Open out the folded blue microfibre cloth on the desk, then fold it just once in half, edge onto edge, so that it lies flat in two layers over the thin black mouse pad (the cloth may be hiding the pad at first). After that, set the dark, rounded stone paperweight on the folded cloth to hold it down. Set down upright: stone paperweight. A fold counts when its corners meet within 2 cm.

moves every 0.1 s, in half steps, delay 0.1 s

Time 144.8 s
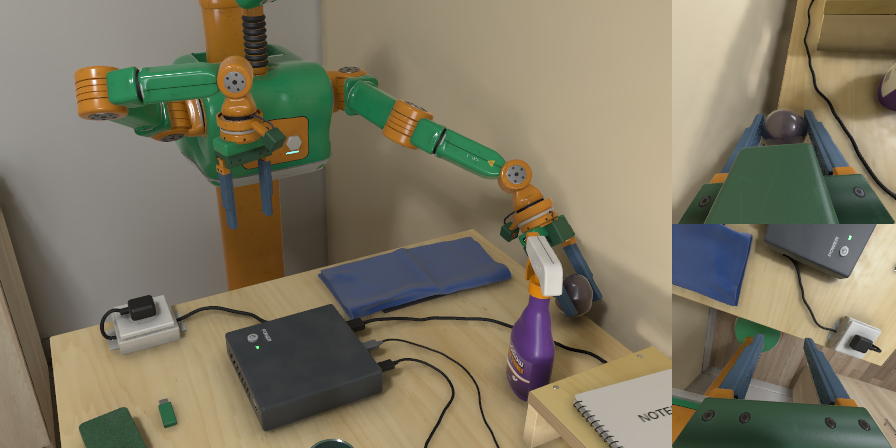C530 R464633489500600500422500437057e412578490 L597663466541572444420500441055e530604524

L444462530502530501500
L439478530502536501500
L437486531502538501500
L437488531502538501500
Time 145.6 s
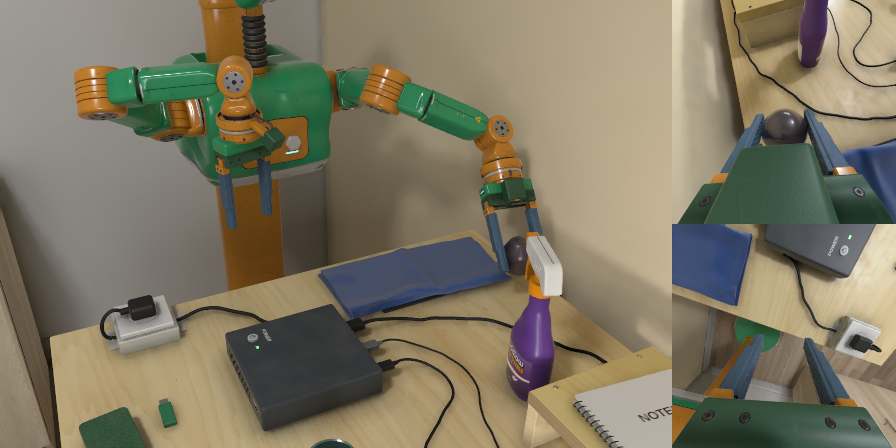C530 R464633489500600500422500437057e412578490 L573652478510572431401500485055e520589523

L441496526500538500500
L440498528500538500500
L440500528501538503500
L440500528501538503500
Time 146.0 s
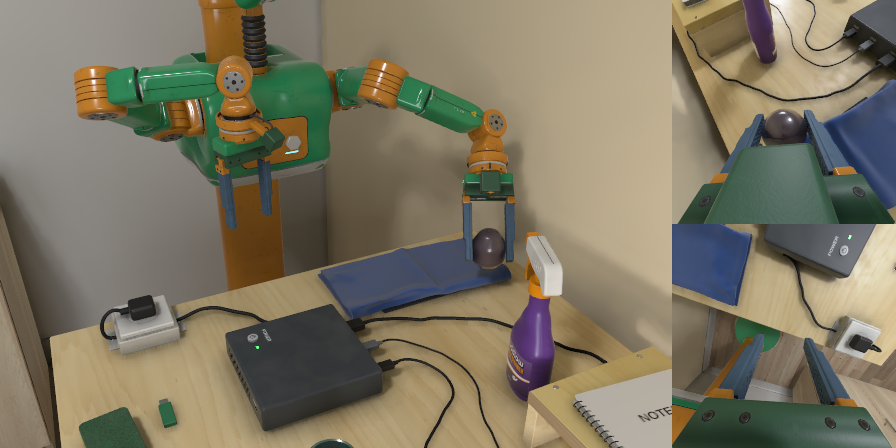C530 R464633489500600500422500437057e412578490 L560652484491572431401501513055e519587523

L440498528500538500500
L440498528500538500500
L442498529500538500500
L441500531499538502500
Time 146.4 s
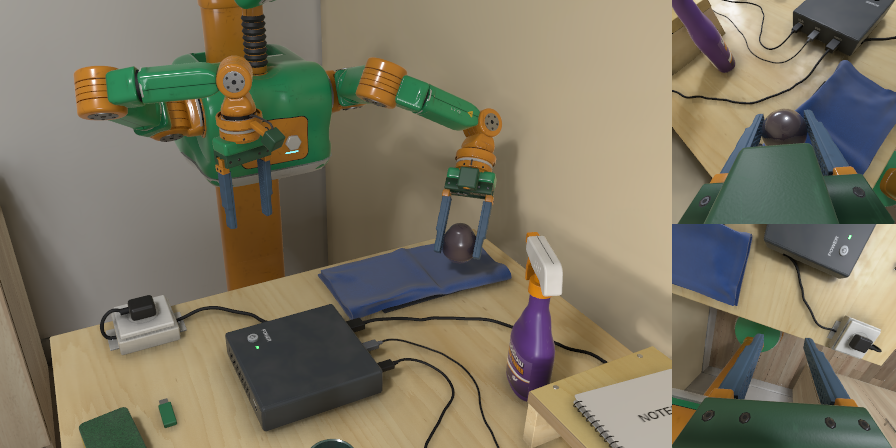C530 R464633489500600500422500437057e412578490 L548652490473572436408501540055e519587523

L439506530501536503500e498490503
L439514530502534501500e496492502
L449522524500528500500e495506497
L462530518500520500500e499516495
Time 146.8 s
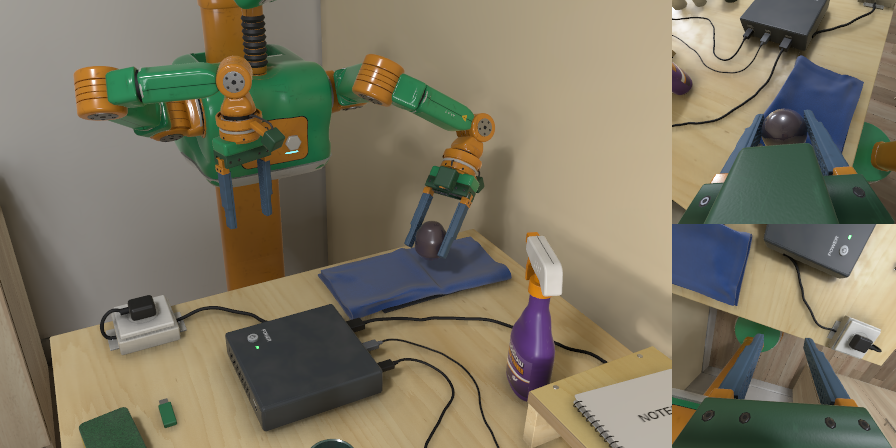C530 R464633489500600500422500437057e412578490 L535654496457572446422500563055e517585523

L480534511
L494530506500504500500
L498516503
hold
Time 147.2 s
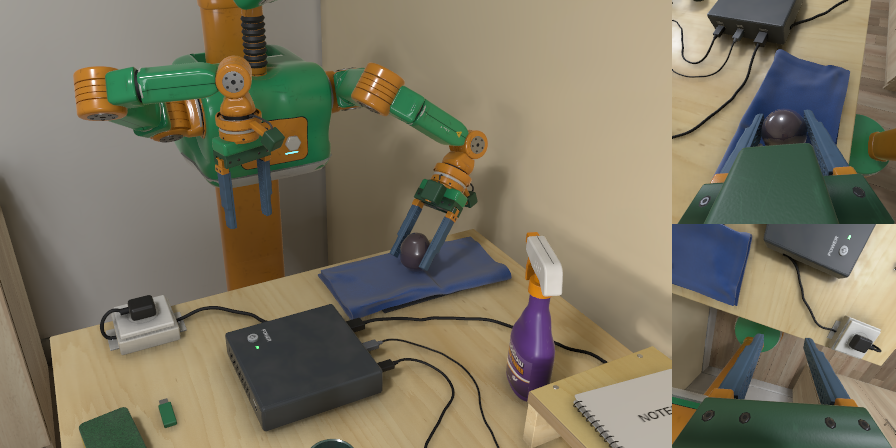C530 R464633489501600500422500437057e412578490 L530662498451572450429500570055e518590522

L498498503
hold
hold
L499502502
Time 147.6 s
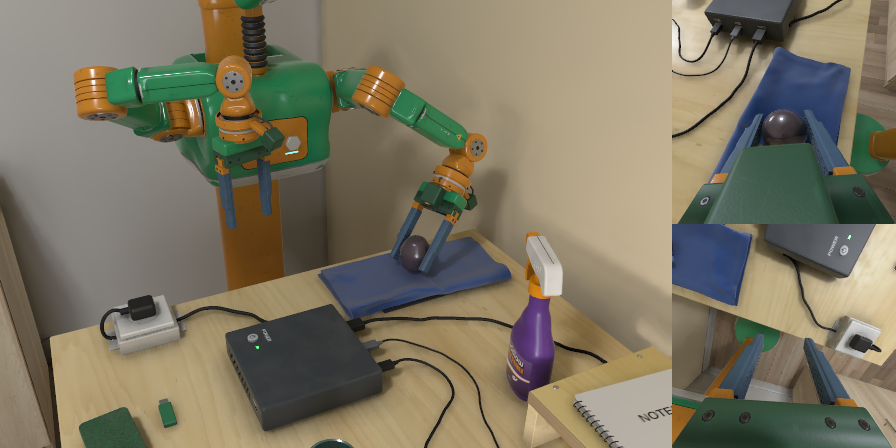C530 R464633489501600500422500437057e412578490 L530662498452572450429500570055e518590522

L499508502
L499508502
L501508503
L499510502
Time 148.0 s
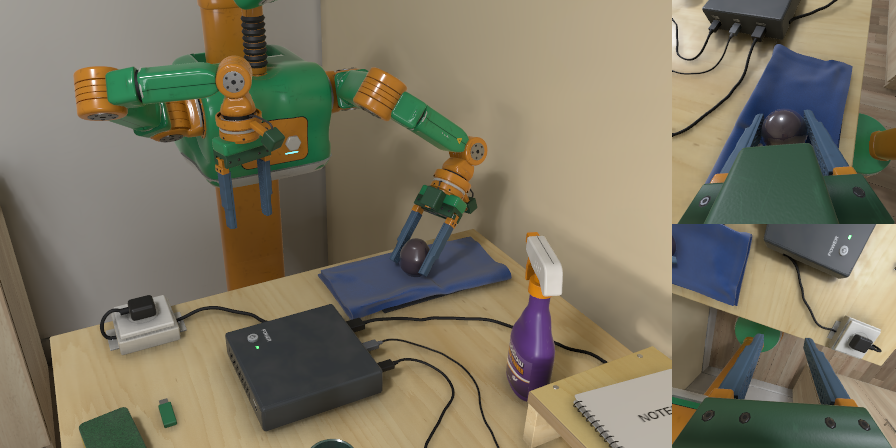C530 R464633489500600500422500437057e412578490 L530664498451572450429500570055e518591522

L499498502
hold
hold
hold
